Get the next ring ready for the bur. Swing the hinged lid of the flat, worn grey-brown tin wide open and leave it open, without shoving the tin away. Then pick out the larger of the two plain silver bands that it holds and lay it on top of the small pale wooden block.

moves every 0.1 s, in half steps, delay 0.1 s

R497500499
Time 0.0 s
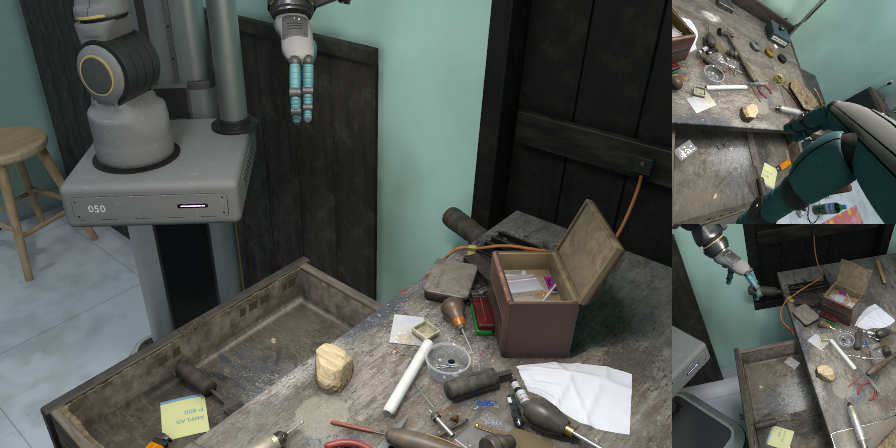C531 R489577458500600500502500400081t513490603i518589604m503589605e412511504

Rm500499500
Ri498500500m500484499
R499498498i496500500m500463488
Ri496500500m501453468
Ri497500500m502465463
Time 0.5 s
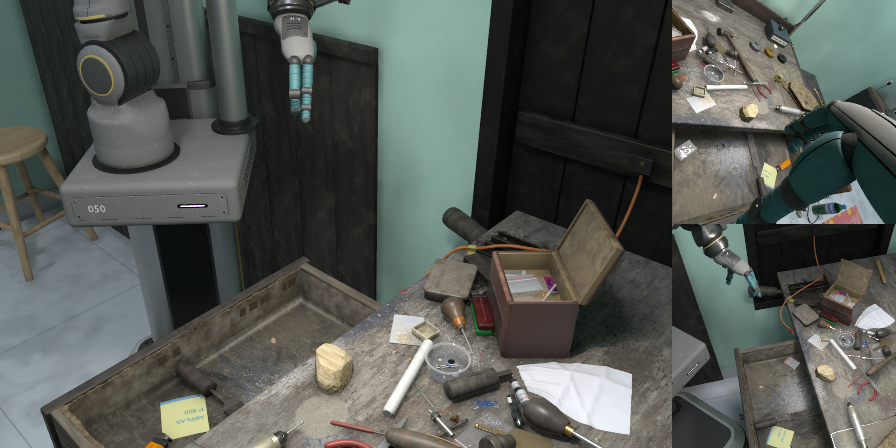C531 R489577458500600500502500400073t513490603i515589604m503562599e412511504

hold
Rm501496488
Rm500498494
Rm500500496
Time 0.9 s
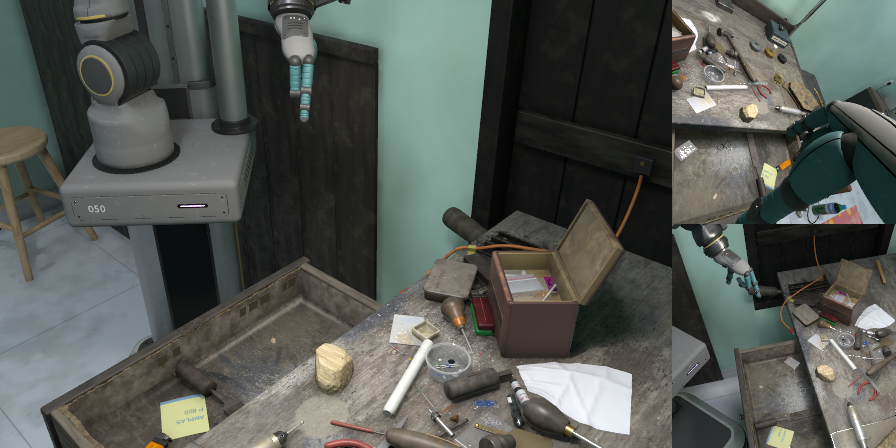C531 R489577458500600500502500400061t513490603i513589604m505537566e412511504

R503506497500498500500t500506501i500495501m500500497
R512518493497496499500t500509500i500490498
R531542487493490499500t500512495i500487493
R552568480489484500500t500513488i500487486
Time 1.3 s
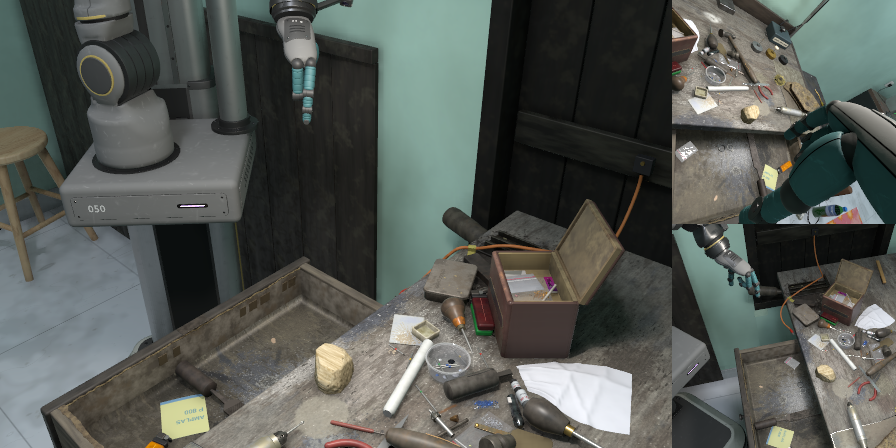C531 R490579457500600499503499400049t513497604i513580604m505537563e413511504

R570590475487478499500t500511489i499492491
R581604470486474497500t500509498i500493499m500500499
R585610469485472495500t500500498i500499498m500500499
R586612468485472495500t500502497i500499499m501500500
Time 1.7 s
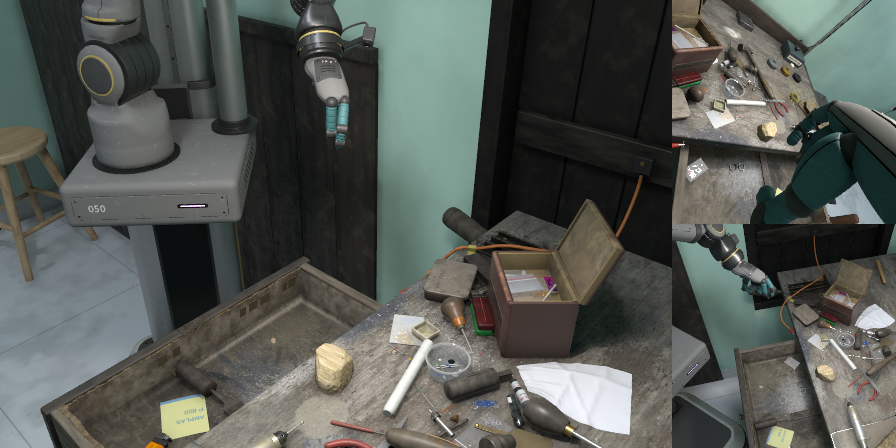C531 R502593453500600492515492401030t513510595i513568595m505537562e424512499

R586612468484472494500t500511496i501490496m500500499
R587612470484472494500t500498498i500501498m500500501
R585610471484472492500t500502498i500498498m499500500
R581608470484472492500t500495499i499506500m500500501
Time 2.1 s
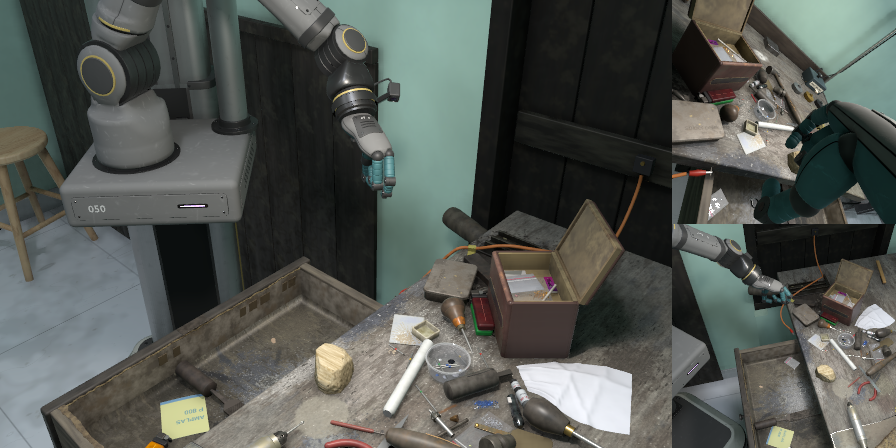C531 R516611448504599484529483406025t513513592i513564591m505537562e441519492

R568592476486476493500
R552570480489482494500
R534544488
R517520493497494497500
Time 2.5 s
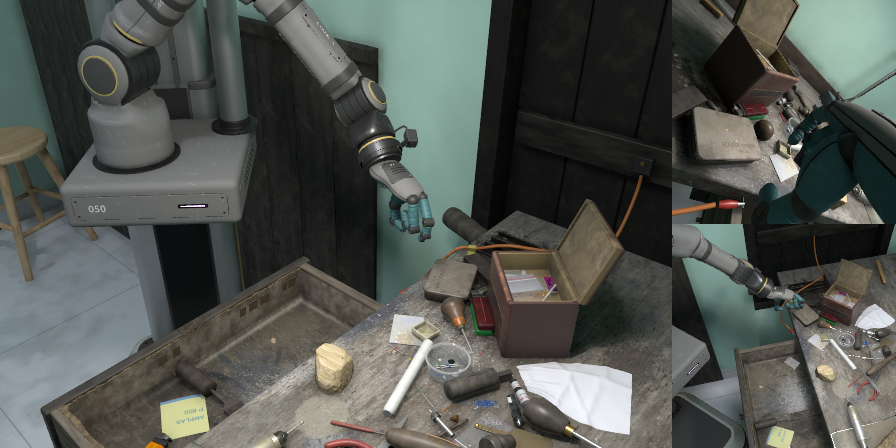C531 R527626444509597477540475412029t513510591i513569592m505537562e455530489

hold
hold
hold
hold
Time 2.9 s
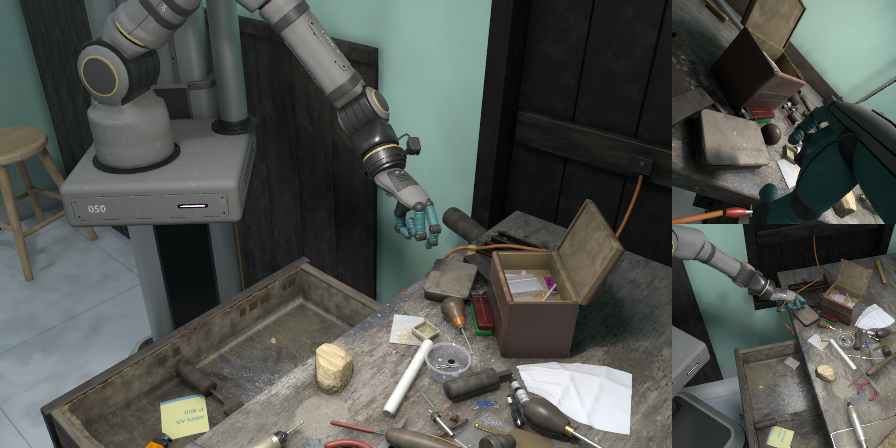C531 R529628443511597477541474413030t513510591i513569592m505537562e458532488

hold
hold
R498498496
hold
hold
R497498499
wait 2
R501510493497504497500
R506522484491508495500
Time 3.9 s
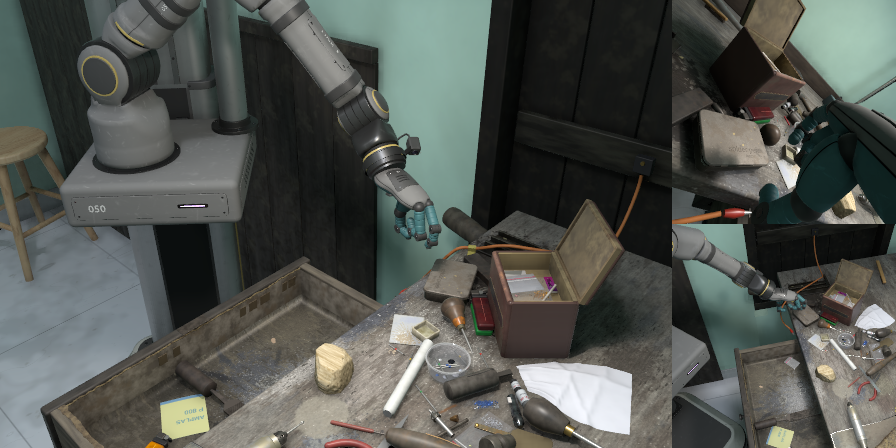C531 R529627443511597477541474413030t513510591i513569592m505537562e457532488

R511540474486514493500
R515550468482518493500
R515552468484516494500
R514544470489510494500
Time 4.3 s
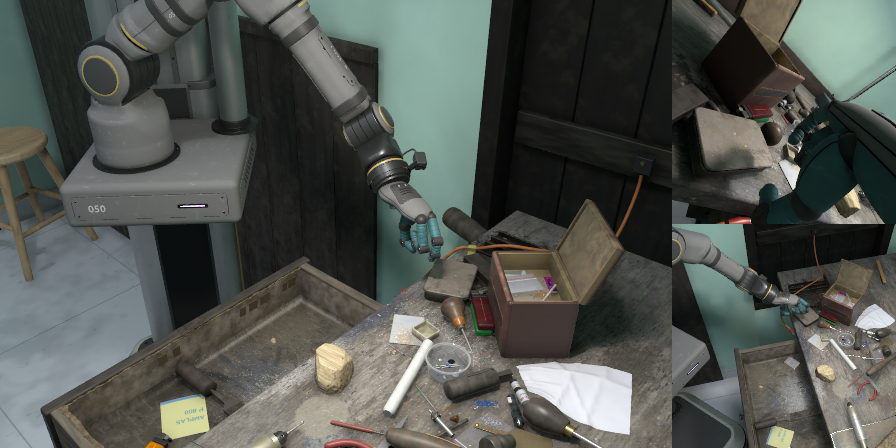C531 R531633440512595470535468412030t513510591i513569592m505537562e462538488

R513530475
R514518481
R512508486
R510502492
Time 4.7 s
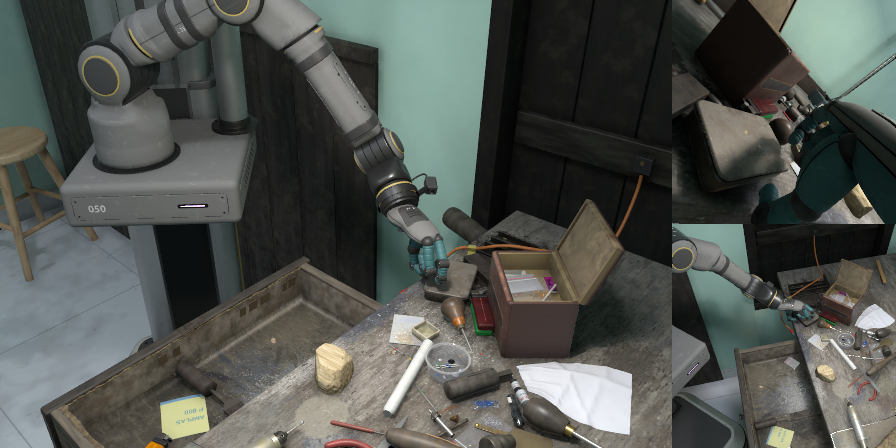C531 R533639435513593465530463412030t513510591i513569592m505537562e467546487

R506500493500500500500
hold
hold
hold
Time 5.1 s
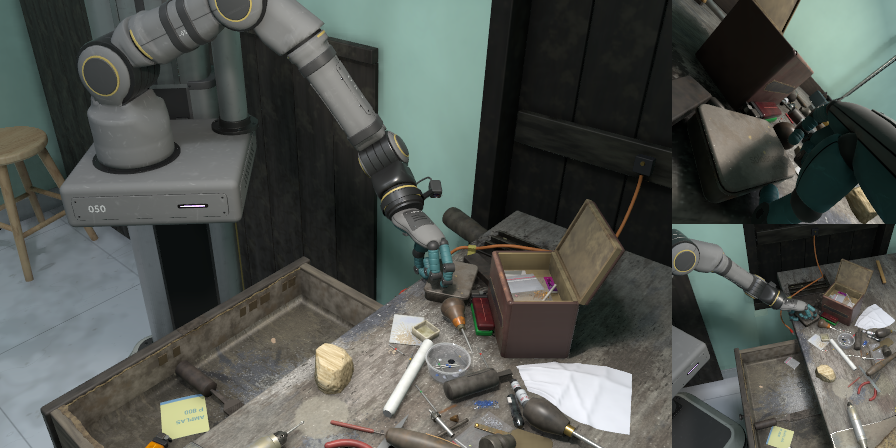C531 R535639434513593465530463412030t513510591i513569592m505537562e468547486

hold
R500492500500502500500
R500484500
R502478499
R501476497498502501500
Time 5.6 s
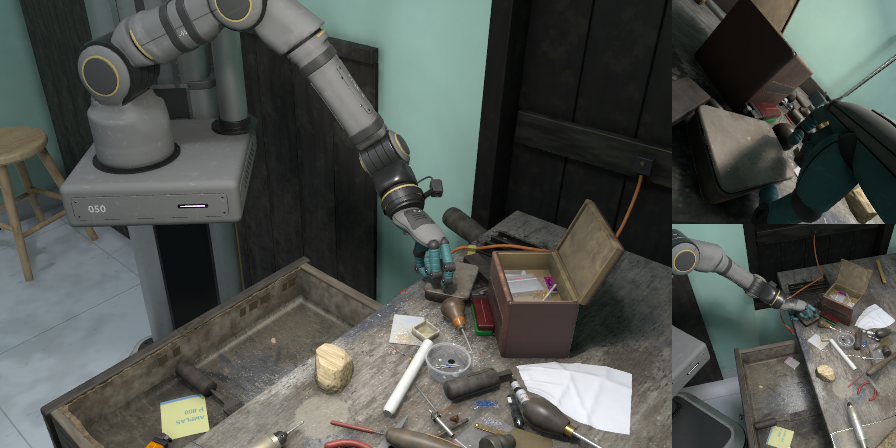C531 R535638434512593465530463412030t513510591i513569592m505537562e468547487

R503474497
R505470496
R507466495
R508466494t500499499
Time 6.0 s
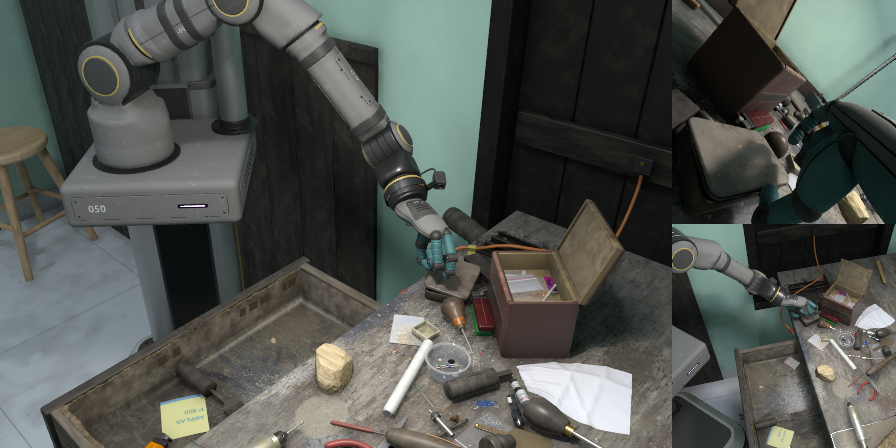C531 R535634434512593464529462412030t513510591i513569592m505537562e467545487

R510468494
R510472494
R501482497
R492492501
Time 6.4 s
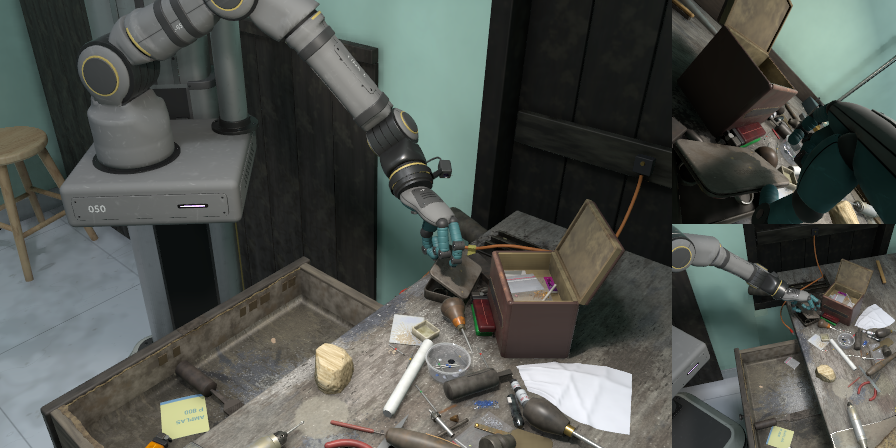C531 R537629433512593464529462412030t513510591i513569592m505537562e465543487

R484508504
R481524506
R486534504t501500500
R494536500t501500500
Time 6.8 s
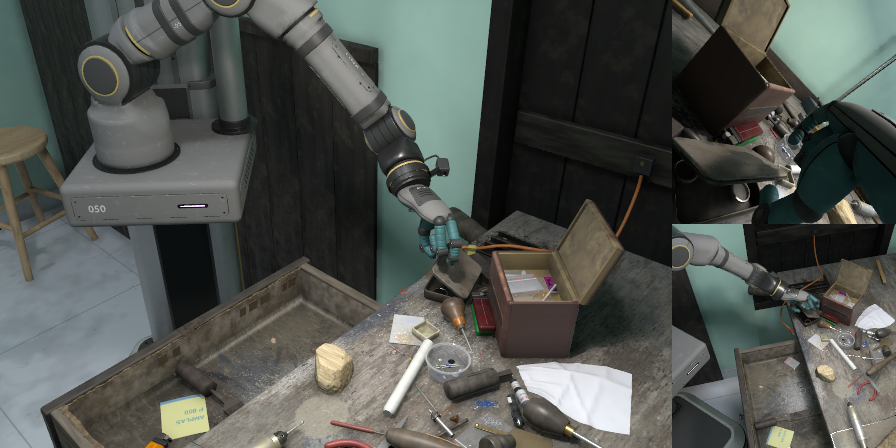C531 R536630433512593464529462412030t513510591i513569592m505537562e465542487

R507528495t500501500
R516516491t499500500
R524502490
R524490490
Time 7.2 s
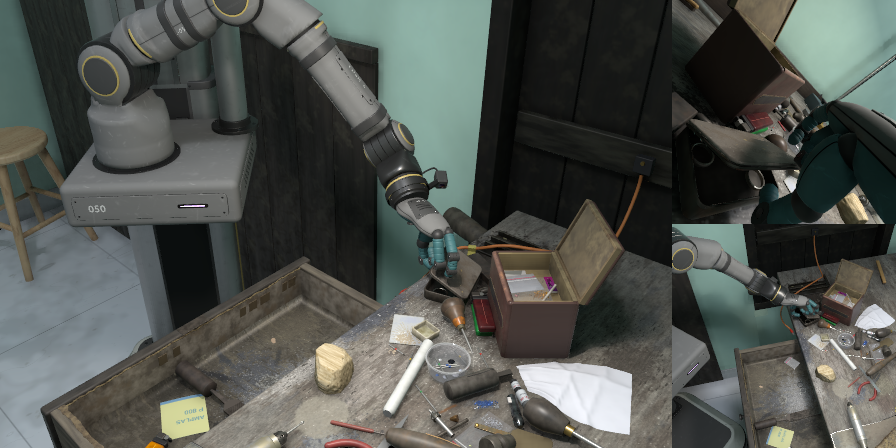C531 R536635433511593464529462412030t513510591i513569592m505537562e467546486

R520478491494500496500
R517466493484500494500
R516460496475500491500
R518456497468500490500
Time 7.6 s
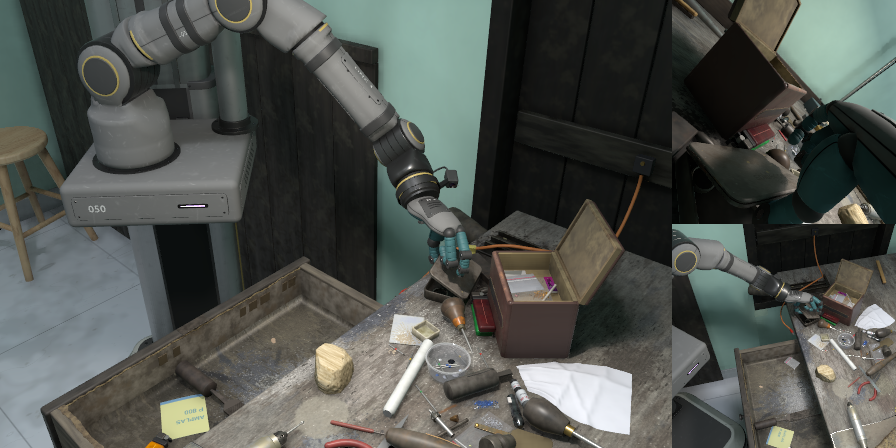C531 R540632432513591461528459413030t512510591i513569592m505537562e468547487

R522460495468500490500
R527464493469500489500
R530474489475500491500
R532480489482498493500
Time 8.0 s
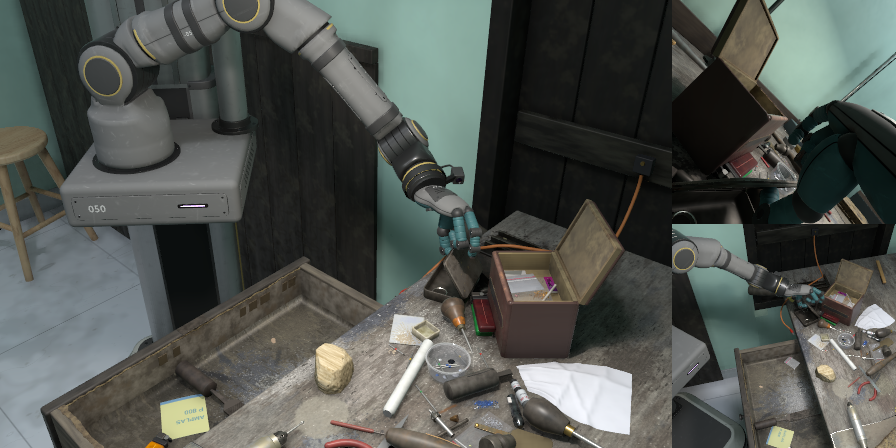C531 R544626431517582446525443422030t512510591i513569592m505537562e470549490

R530490488487500495500
R528494488492500497500
R524500490495500498500
R520502491496500500500
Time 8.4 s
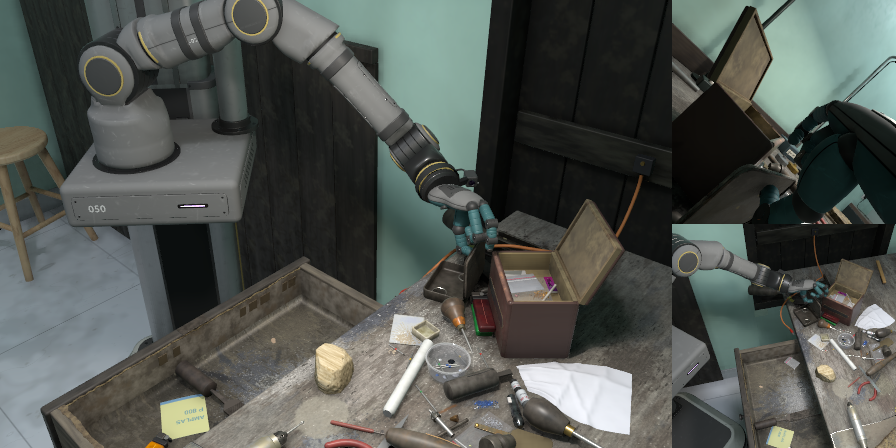C531 R549623429520577439524436427030t512510591i513569592m505537562e472554491

R516502491
R512502493
hold
R499500498
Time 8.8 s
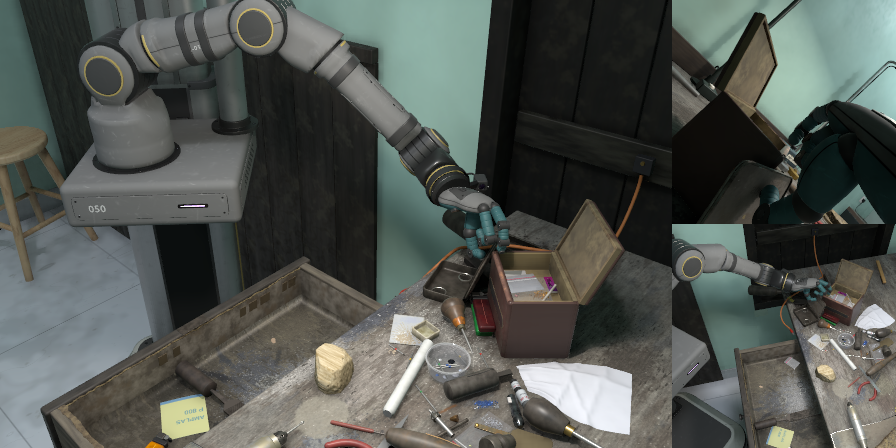C531 R553623427520575437524434428030t512510591i513569592m505537562e473558490

R483502505504500500500t501500500
R467502514510500502500
R448506522517500504500
R436510529520500507500
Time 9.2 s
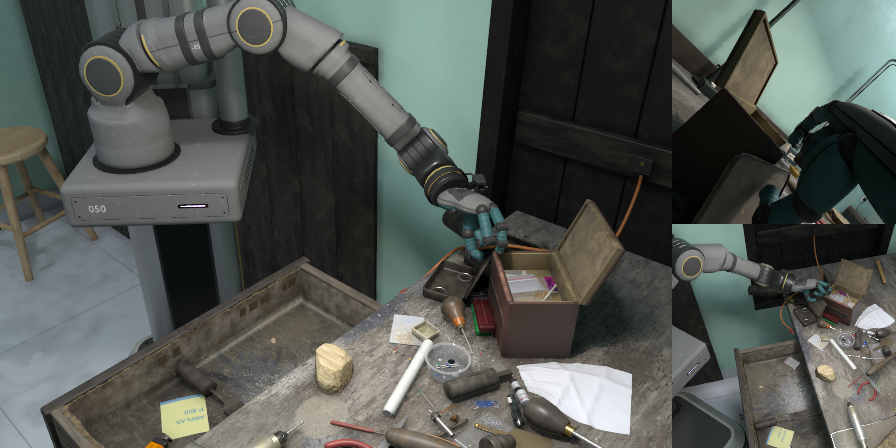C531 R551624428520577439524436427030t513510591i513569592m505537562e473556491

R431520533525500507500
R432528535527500508500
R440530532527500508500
R450526525523500508500
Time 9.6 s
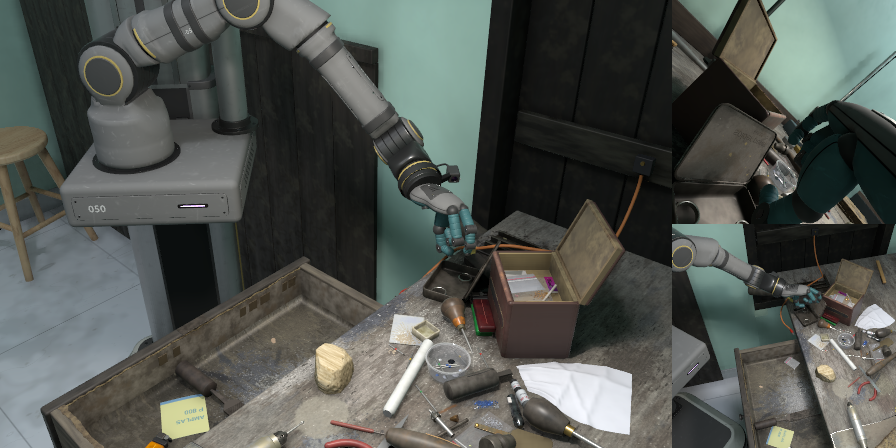C531 R541627434517584449526446420030t513510591i513569592m505537562e469547491

R468516518516500506500
R483508507
hold
hold
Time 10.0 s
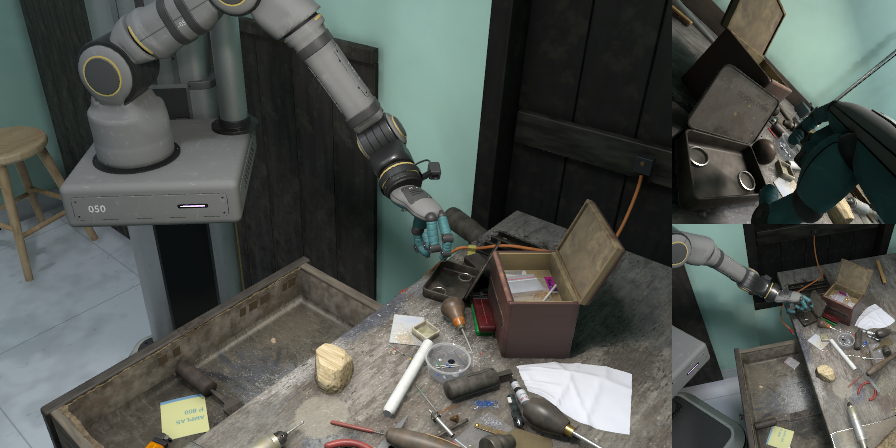C531 R534631437514590458528455415030t513510591i513569592m505537562e466542490

hold
R500498494500506500500t500498501i500503502
R501496487500512500500t500493508i500508509
R503492477500524500500t500490511i500508511
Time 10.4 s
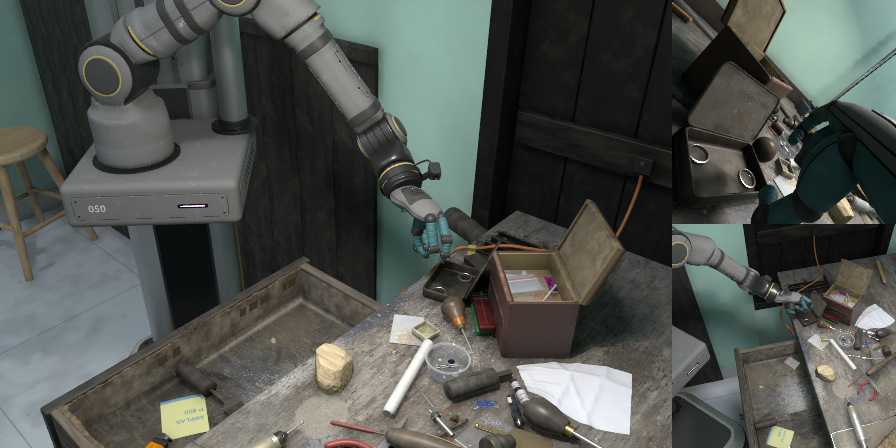C531 R534631437513590458527456414032t513509592i513571593m505537562e466542490

R504490468500532500500t500492509
R505490461500540500500i500503504
R504492457500542500500
R503498460502536499500t500499501
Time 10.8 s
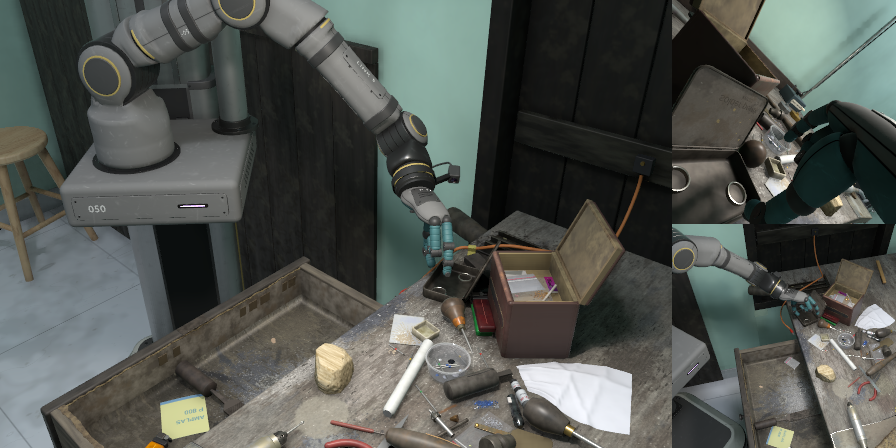C531 R535630432505590456511456411046t513499602i512579603m505537562e468547489

R501506465502526499500
R500514474500516500500
R498518479
R497518484
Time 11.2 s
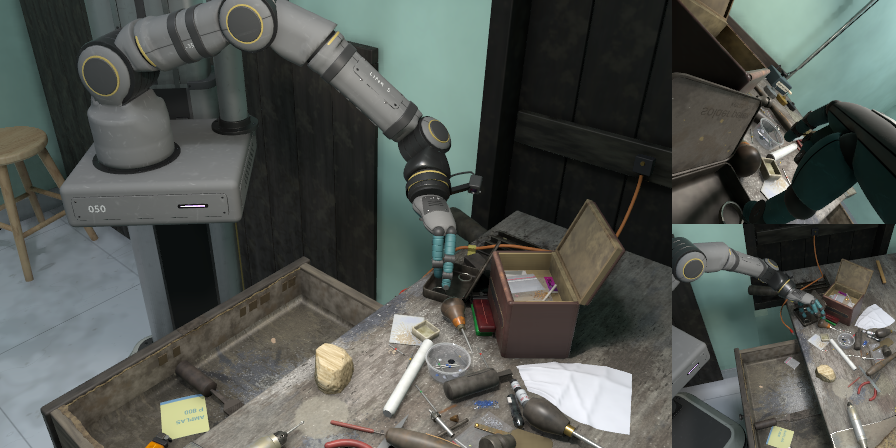C531 R535631427499590456498456410047t513499603i512580604m505537562e471554486

R499512487
R499508492
hold
hold
